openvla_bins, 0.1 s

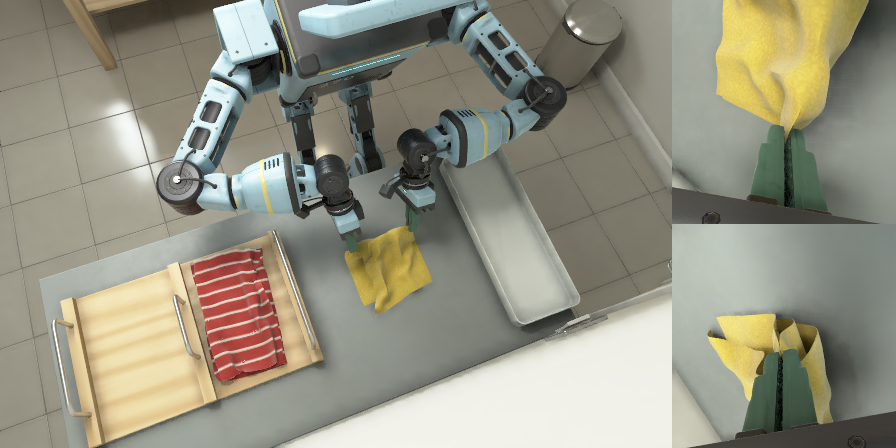R 38 51 1202, 23 74 64, -27 -58 77, 2. L 183 3 1226, 4 80 61, -39 -55 74, 3. Base. Camera 1205, 4 -35 -94

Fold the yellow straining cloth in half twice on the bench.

126 126 135 127 128 128 0 126 126 135 127 128 128 8 128 128 128
